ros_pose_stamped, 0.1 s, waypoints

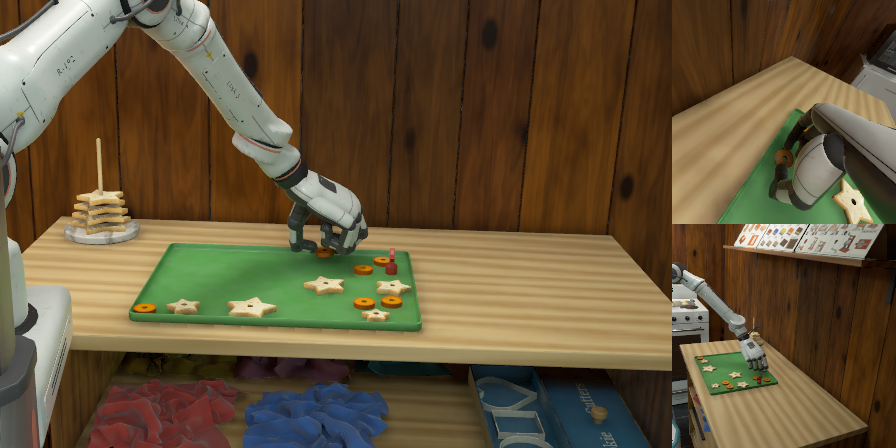R 642 -518 16, 28 2 -96, -3 -100 -3, 15, tips 24 40 154, 25 90 156, 9 62 98, -14 57 88, -30 56 79. Base. Camera -947 -254 573, 94 -17 -29, -17 -99 3
pose: {position: {x: 0.6421, y: -0.5183, z: 0.0158}, orientation: {x: -0.990, y: 0.019, z: -0.139, w: 0.014}}
gripper: {position: 0.0146}
thumb: {thumb_x: 0.0243, thumb_y: 0.0400, thumb_z: 0.1540}
index: {index_x: 0.0247, index_y: 0.0900, index_z: 0.1559}
middle: {middle_x: 0.0092, middle_y: 0.0618, middle_z: 0.0978}
ring: {ring_x: -0.0139, ring_y: 0.0570, ring_z: 0.0879}
little: {little_x: -0.0300, little_y: 0.0564, little_z: 0.0787}
base: {forward: 0.0000, left: 0.0000, turn_left: 0.000}

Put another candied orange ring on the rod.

pose: {position: {x: 0.6423, y: -0.5179, z: 0.0498}, orientation: {x: -0.990, y: 0.018, z: -0.139, w: 0.016}}
gripper: {position: 0.0000}
thumb: {thumb_x: 0.0243, thumb_y: 0.0445, thumb_z: 0.1529}
index: {index_x: 0.0248, index_y: 0.0866, index_z: 0.1549}
middle: {middle_x: 0.0092, middle_y: 0.0623, middle_z: 0.0938}
ring: {ring_x: -0.0139, ring_y: 0.0581, ring_z: 0.0839}
little: {little_x: -0.0300, little_y: 0.0574, little_z: 0.0758}
base: {forward: 0.0006, left: -0.0002, turn_left: 0.000}
